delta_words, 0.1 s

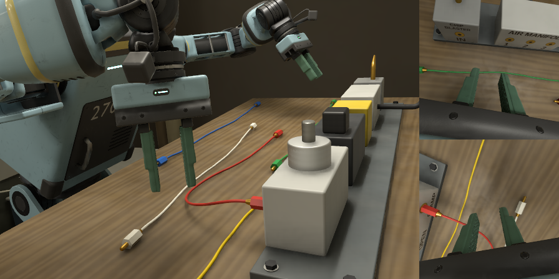R -62 174 451, 3 99 -17, -99 0 -15, 32. L 274 147 1073, 47 82 -33, -58 0 -82, 31. Base. Camera 263, -3 27 96, 100 9 0

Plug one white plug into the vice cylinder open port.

R left 13 down 5 away 2 cw 7 L right 0 B500500500
